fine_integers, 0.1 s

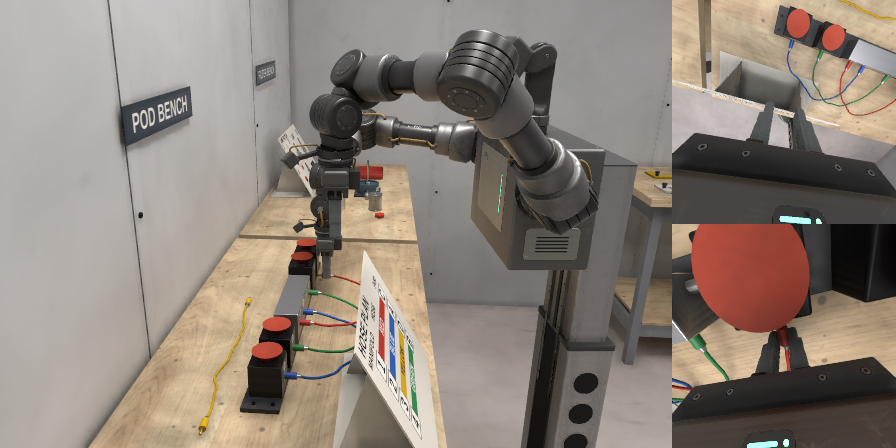R 529 -217 53, -1 1 -100, -9 -100 0, 13. L 507 295 375, 0 0 -100, -2 -100 0, 28. Base. Camera 518 1307 733, -1 -94 -33, -100 1 0
52851,-21731,5344,-31328,1489,103,1332,50748,29510,37521,-31408,323,33,2833,0,0,0

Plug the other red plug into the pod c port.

53047,-21745,5464,-31330,1490,100,48,50731,29526,37524,-31408,323,32,2833,0,0,0
